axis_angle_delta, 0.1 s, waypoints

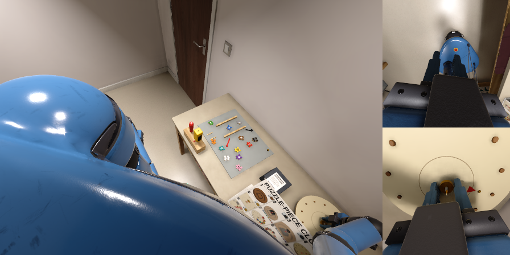R 409 -603 48, 0 1 -100, 99 -14 0, 31. L 219 471 196, 0 0 -100, 64 -77 0, 26. Base. Camera 89 35 938, 45 27 -85, 52 -86 0

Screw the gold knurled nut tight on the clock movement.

right position: -0.1 0.0 -0.1; rotation: -0.14 -0.20 -0.97 0.4; gripper: 0.1
left position: 0.0 0.0 -0.1
base: 0.0 0.0 0.0
